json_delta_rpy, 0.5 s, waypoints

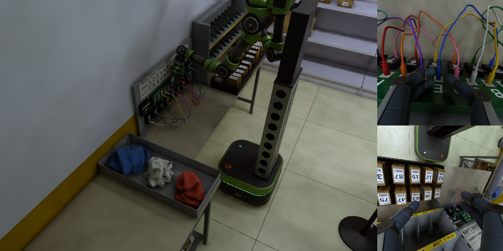R 300 -322 363, 10 47 -88, -24 87 43, 80, tips 0 -49 146, 12 48 147, -12 48 147. L 598 223 227, 13 0 -99, -1 100 0, 19, tips 0 19 145, 12 -17 146, -12 -18 147. Base. Camera -375 1806 1490, 35 -65 -67, -88 -48 1

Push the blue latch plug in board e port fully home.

{"right": {"position": {"x": 0.1, "y": 0.2, "z": 0.0}, "thumb": {"thumb_x": 0.0, "thumb_y": 0.4, "thumb_z": 0.1}, "index": {"index_x": 0.0, "index_y": -0.1, "index_z": 0.1}, "middle": {"middle_x": 0.0, "middle_y": -0.1, "middle_z": 0.1}}, "left": {"position": {"x": 3.7, "y": -1.3, "z": -25.3}, "rotation": {"roll": 0.0, "pitch": 0.0, "yaw": -0.5}, "grip": 0.16, "thumb": {"thumb_x": 0.0, "thumb_y": 0.0, "thumb_z": -0.2}, "index": {"index_x": 0.0, "index_y": -0.5, "index_z": 0.0}, "middle": {"middle_x": 0.0, "middle_y": 0.2, "middle_z": 0.2}}, "base": {"forward": 0.2, "left": 0.0, "turn_left": 0.0}}
